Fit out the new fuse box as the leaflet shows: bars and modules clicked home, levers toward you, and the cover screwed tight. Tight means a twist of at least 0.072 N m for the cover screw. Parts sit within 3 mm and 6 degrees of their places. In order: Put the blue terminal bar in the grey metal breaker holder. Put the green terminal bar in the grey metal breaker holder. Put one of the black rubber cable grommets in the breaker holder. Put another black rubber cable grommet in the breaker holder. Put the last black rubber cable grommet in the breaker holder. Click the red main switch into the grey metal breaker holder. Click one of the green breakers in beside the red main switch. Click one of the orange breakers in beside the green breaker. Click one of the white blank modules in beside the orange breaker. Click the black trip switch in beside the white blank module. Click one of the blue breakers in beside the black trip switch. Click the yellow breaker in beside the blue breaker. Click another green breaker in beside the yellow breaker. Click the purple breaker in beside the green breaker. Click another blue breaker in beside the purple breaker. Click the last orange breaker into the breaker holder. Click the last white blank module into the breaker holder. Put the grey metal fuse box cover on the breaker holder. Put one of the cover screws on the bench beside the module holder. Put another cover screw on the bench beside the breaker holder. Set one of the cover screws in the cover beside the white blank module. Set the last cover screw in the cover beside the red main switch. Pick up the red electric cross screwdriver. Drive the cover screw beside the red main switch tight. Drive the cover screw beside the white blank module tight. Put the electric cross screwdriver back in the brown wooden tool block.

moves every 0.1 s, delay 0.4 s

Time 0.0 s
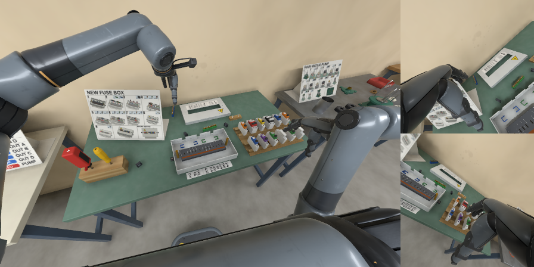C550 R595600326497600501482498598096t517487622i529606624m506607625r482607621e575622255 L474579373502600500518500402096t517513622i529394623m506393625r482393621e408536291 E489550

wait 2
L502500499500499498500
L506501498499498494500
L510502496498497490500
L513503495497496487500e497505499
L517502494496494483500e497506499
L521500492494493478500e495509498
L524498490493492475500e494511497
L526496489491492472500e493514497
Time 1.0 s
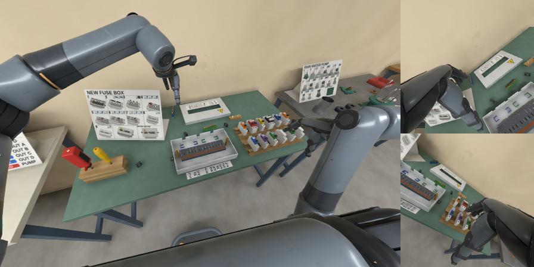C550 R595600327497600501482498598096t517487622i529606624m506607625r482607621e575622255 L478580371515599498522495403096t517513622i529394623m506393625r482393621e407538291 E489550

L528493487490492470500e492516496
L529488485488492468500e491516494
L528485482487494466500e489518493
L527479481487495465500e488520491
L523474481487496464500e487520489
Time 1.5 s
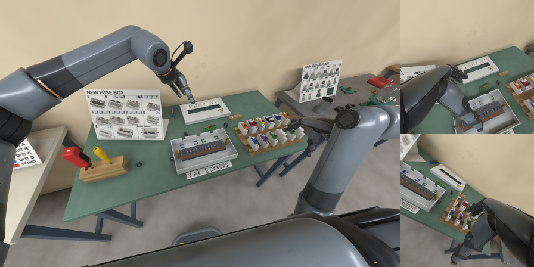C550 R595600327497600501482498598096t517487622i529606623m506607625r482607621e575622255 L493579365559580491527469409096t517513622i529394623m506393625r482393621e404545290 E489550

L517470482486495463500e486522487
L510466485484494462500e487523486
L502463491482492460500e487524484
L492462499481489460500e487524482
L481465506478486460500e487525480
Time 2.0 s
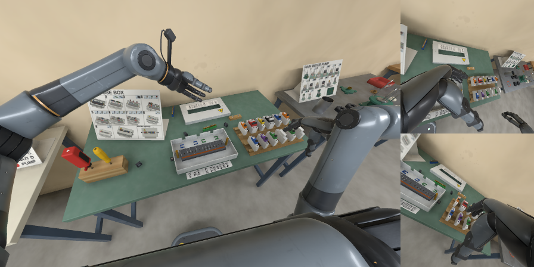C550 R595600326497600501482498598096t517487622i529606623m506607625r482607621e575622256 L508564356596525485505437423096t517513622i529394623m506393625r482393621e398554285 E489550

L471470512476484461500e487525479
L464478516474484462500e489524479
L458487519473484464500e491524478
L455497521471484466500e493524478
L454510520470484468500e494524478
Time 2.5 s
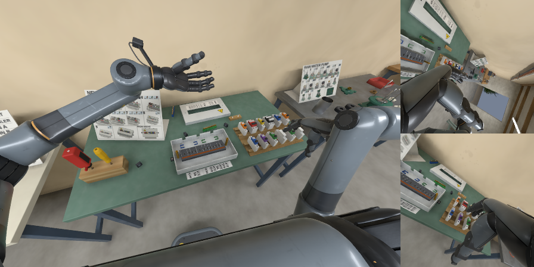C550 R595600327497600501482499598096t517487622i529606623m506607625r482607621e575622255 L501543357588454512466422447096t517513622i529394623m506393625r482393621e391566276 E489550

L455523518468485470500
L458538515465486473500
L461550509463486476500e497520475
L463559502461487478500e497519472
L459564494458487477500e496517470
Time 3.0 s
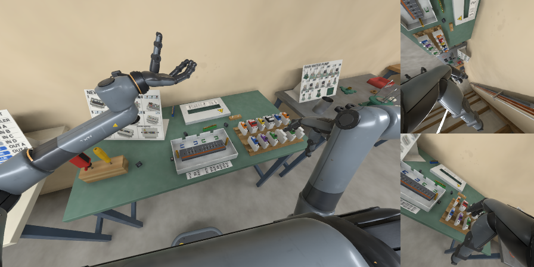C550 R595599326497600501482499598096t517487622i529606624m506607625r482607621e575622256 L476543369540435565432432474096t517513622i529394623m506393625r482393621e387577264 E489550

L440558491456482473500e493513466
L419543490459475471500e492507464
L408526488465471471500e492501466
L409515482471470472500e493498468
L415509475475470472500e493496469
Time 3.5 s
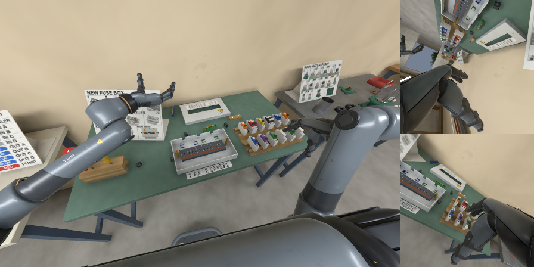C550 R594600326497600501482499598096t517487622i529606624m506607625r482607621e575622256 L450575371498491600409458494096t517513622i529394623m506393625r482393621e384586248 E489550

L424505468477471473500e494494470
L433501463479472474500e495492472
L442498460481473476500
L450495459483474477500
L457492459485476478500e496488476
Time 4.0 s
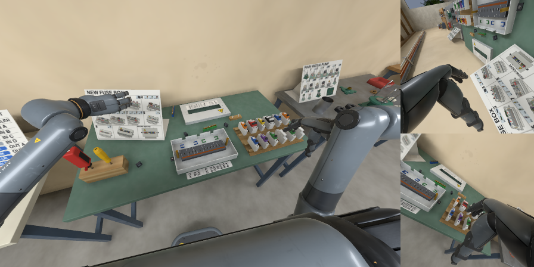C550 R595600326497600501482499598096t517487622i529606624m506607625r482607621e575622256 L404587358463554576409498458096t517513622i529394623m506393625r482393621e380584230 E489550

L464489459486477480500e496486477
L471487460487479482500e497486480
L478485463489480484500e498486482
L482484466490482485500e499486484
L486484468491484486500e499486486
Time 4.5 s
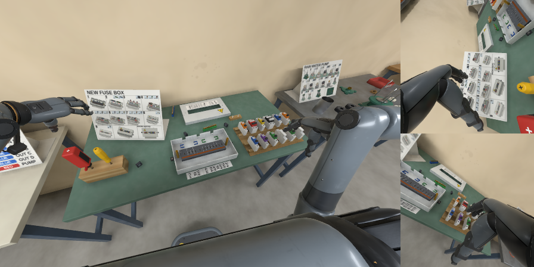C550 R595599326497600501482499598096t517487622i529606624m506607625r482607621e575622256 L379586335468587537440512421096t517513622i529394623m506393625r482393621e379579216 E489550

L489484471492486488500e499486487
L492485474492487490500e499488489
L495485478493488491500e499488491
L497487481494490493500e500490492
L498488484495492494500e500491493
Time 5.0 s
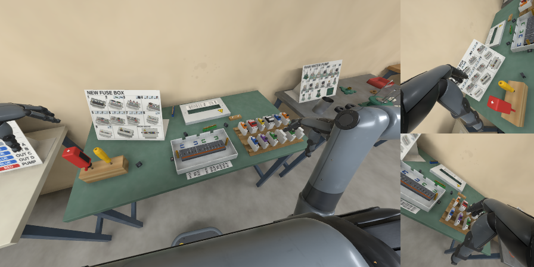C550 R595600327497600501482499598096t517487622i529606624m506607625r482607621e575622255 L371579315487598513471509405096t517513622i529394623m506393625r482393621e378573207 E489550

L498491486496494495500e500493494
L499493489497495496500e500495496
L499494493498496497500e500496497
L500496496
hold
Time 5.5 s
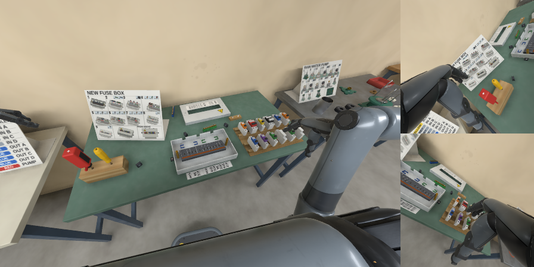C550 R595600327497600501482498598096t517487622i529606624m506607625r482607621e575622255 L370573305499600502488502401096t517513622i529394623m506393625r482393621e378568203 E489550

hold
hold
B505500502
B518500507
B533500513
B546501518
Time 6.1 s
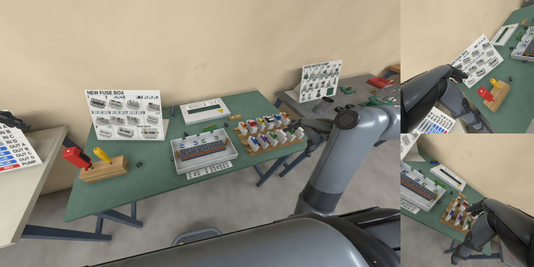C550 R595600326497600501482498598096t517487622i529606623m506607625r482607621e575622255 L370571303502600500492501400096t517513622i529394623m506393625r482393621e378568202 E489550

B554501522
L498502504 B558501523
B556501521
L500499497500499500500 B548501519
B536501514
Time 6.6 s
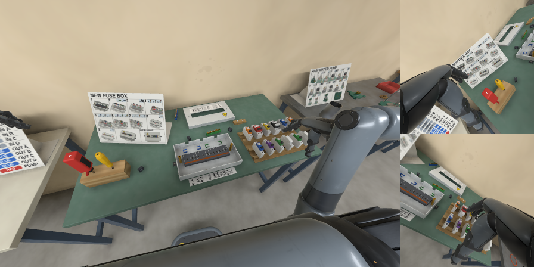C550 R594600327497600501482498598096t517487622i529606624m506607625r482607621e574622260 L370571303501600501492501400096t517513622i529394623m506393625r482393621e378568204 E489550

L501498497500500500500 B521500507
hold
hold
hold
hold
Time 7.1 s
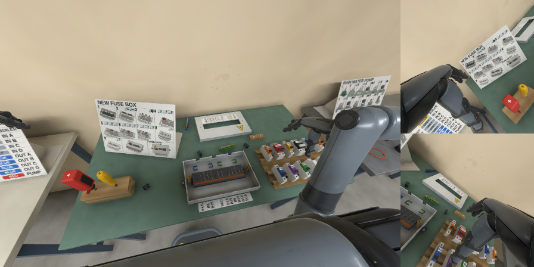C550 R595600326498600501482499598096t517487622i529606623m506607625r482607621e575622255 L370571302502600500493500400096t517513622i529394623m506393625r482393621e379567201 E489550

hold
hold
hold
hold
R495499502500498500500t500502501i500498501m500498500r500498500e507498497
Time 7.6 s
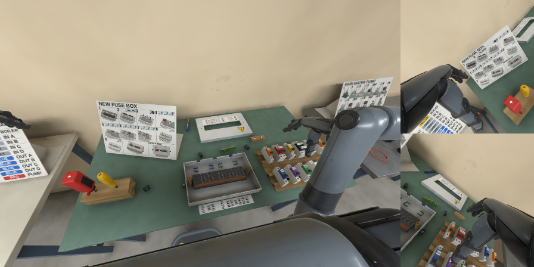C550 R595600327497600501482498598096t517487622i529606623m506607625r482607621e575622256 L370571303502600500492500400096t517513622i529394623m506393625r482393621e378567203 E489550

R487500509500495500500t500507502i499493501m500492500r501492500e515496493
R475500518500491500500t500511501i499489501m500488500r501488500e524492493
R465500524500488500500t500511501i499488500m500488500r501489500e532488496
R460499526500486500500t500512500i499489500m500488500r501488500e536483501
R458500526501485501500t500511500i499488500m500488500r501488500e534481508
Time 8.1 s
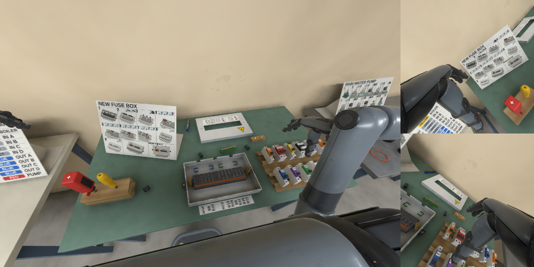C550 R593600328497600501480499598096t517488622i529605624m506606625r482605621e578621254 L370571303502600500492500400096t517513622i529394623m506393625r482393621e378567202 E489550

R457499527501485501500t500512500i499489500m500488500r501488500e521485520
R456499528501484501500t500505500i500497500m500499500r501494500
R455498529501484501500t501517498i499491499m500496499r500496500
R455499529501484501500t500502500i500498500m500497500
R457499526503484500500t500508500i500494500m500495500
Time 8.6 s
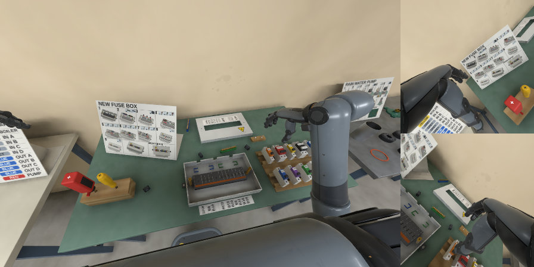C550 R574600341498600500458499591063t517506624i527585625m506586625r484586621e594613258 L370571303502600500492500400096t517513622i529394623m506393625r482393621e378567202 E489550

R458499523505483500500t499495500i500502500m500498500
R459498521506483499500
R458498520506483499500t500496500
R458499519506483499500
R459500519506483499500
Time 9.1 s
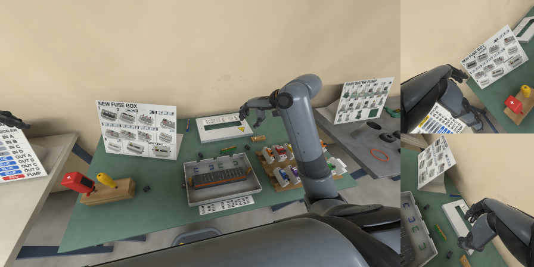C550 R551599355498600501433498574045t517517624i526578625m506580624r484580621e592609275 L370571303502600500492500400096t517513622i529394623m506393625r482393621e378567202 E489550

R460499519506483500500
R461499519506483500500e480493523
R462498518506484499500
R464498517506485499500
R472499513505488500500
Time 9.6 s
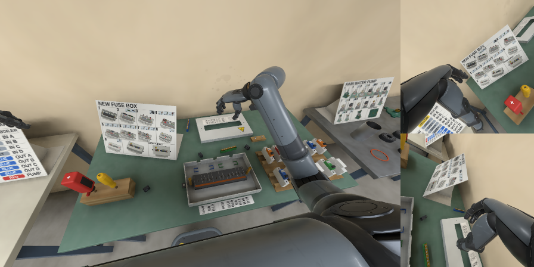C550 R529599366499600510413494550050t517513623i527580624m506580624r484580621e585604289 L370571303502600500492500400096t517513622i529394623m506393625r482393621e378567202 E489550

R482500508503492500500
R492499503
R498499501501499501500
R500500500
hold
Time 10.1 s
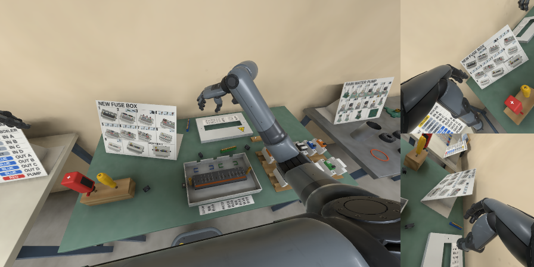C550 R511599375497598518403492525050t517514623i527580624m506580624r484580621e576600299 L370571303502600500492500400096t517513622i529394623m506393625r482393621e379567202 E489550

hold
R500504500e499504500 L500504500e500504500
R500510500e499511500 L500511500e500511500
R501518500e500518500 L500518500e500518500
R501523500e500522499 L500523500e500522499
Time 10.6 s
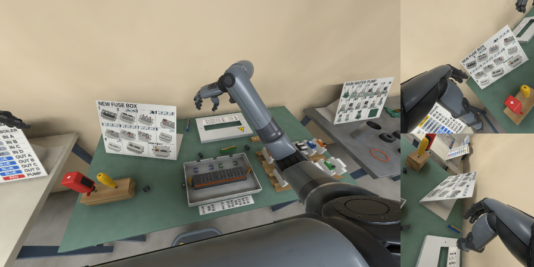C550 R509599375496598519403492523050t517514623i527580624m506580624r484580621e576600299 L370571303502600500492500400096t517513622i529394623m506393625r482393621e378567202 E489550

R500526500e500523498 L500526500e501524499
R500524500e500521499 L500524500e501522499
R500521500e500520500 L500520500e500520500
R500519500e500520501 L501519500e500520500
R500520500e500521501 L501521500e500521500
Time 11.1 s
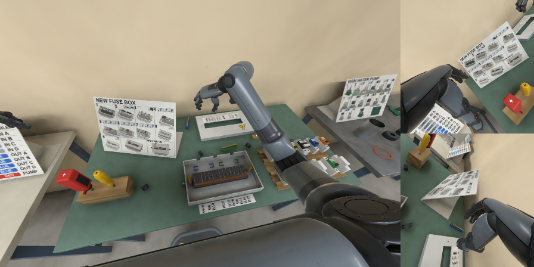C550 R510600375496598519403492523050t517514623i527580624m506580624r484580621e575602298 L370572303502600500492500400096t517513622i529394623m506393625r482393621e379569202 E489550

R500521500e500521500 L500521500e500521500
R500521500e500521500 L500520500e500521500
R500520500e500521500 L500520500e500521500
R501519499e500520501 L500519499e500520500
R501514500e500518502 L500514500e499518501
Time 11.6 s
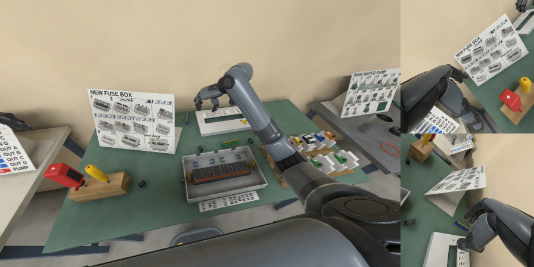C550 R509601375496598519403492523050t517514623i527580624m506580624r484580621e576602299 L370573303502600500492500400096t517513622i529394623m506393625r482393621e379569202 E489550

R500508500e499511502 L500508500e499511502
L500502500
hold
hold
hold
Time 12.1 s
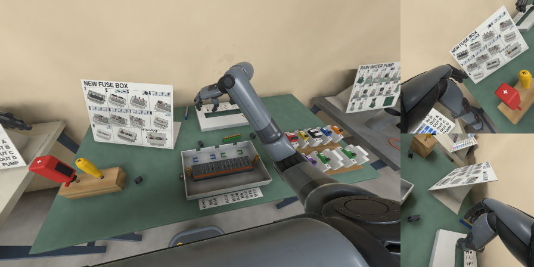C550 R510599375496598519403492523050t517514623i527580624m506580624r484580621e575600299 L370571303502600500492500400096t517513622i529394623m506393625r482393621e378568202 E489550

R500500500
E497488
E492462
E485429
E479401
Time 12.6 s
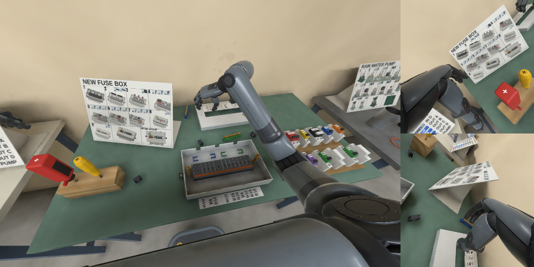C550 R509599375496598519403492523050t517514623i527580624m506580624r484580621e575600299 L370571303502600500492500400096t517513622i529394623m506393625r482393621e378567202 E489550

E477388
E478395
E484422
hold
hold
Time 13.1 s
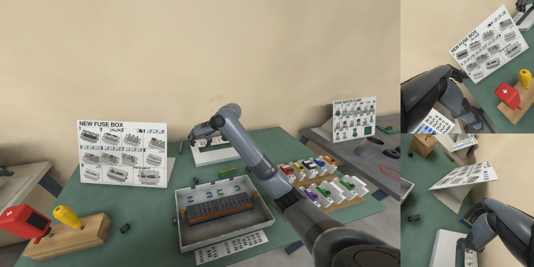C529 R498607372495598518402492516050t517514623i527580624m506580624r484580621e570608301 L365579289502600500500500400096t517513622i529394623m506393625r482393621e381575189 E485529

hold
hold
hold
hold
hold
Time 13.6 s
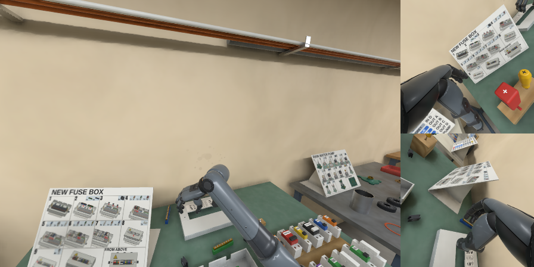C514 R490613372494598518401492510050t517514623i527580624m506580624r484580621e566614305 L361585281502600500506500400096t517513622i529394623m506393625r482393621e383581182 E482513

E501506
E505528
E510556
E514576
E514575
E510553
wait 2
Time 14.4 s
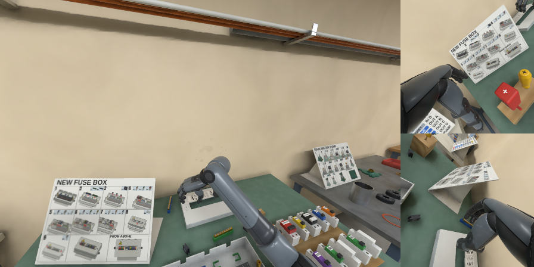C521 R493610372494598518401492512050t517514623i527580624m506580624r484580621e567611303 L363582284502600500503500400096t517513622i529394623m506393625r482393621e382578185 E483521

hold
hold
hold
hold
hold
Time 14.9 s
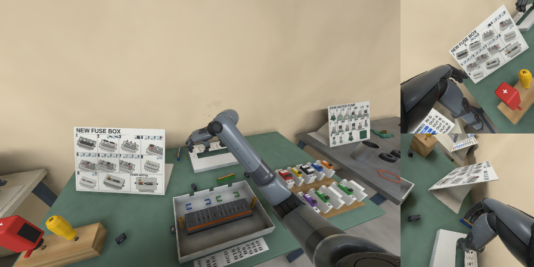C534 R500605373495598518402492517050t517514623i527580624m506580624r484580621e571606301 L365577291502600500499500400096t517513622i529394623m506393625r482393621e381573191 E486534

Rt500498500i500503501m500502500r500499500
Rt500490501i501512502m500508501r501488496
Rt500481500i502517501m500517501r502470481
Rt500477498i502521498m500522500r503462458
Rt500483497m500519499r501474453
Rt500491498i501508498r500491467
Rr500501487
Rr500500495
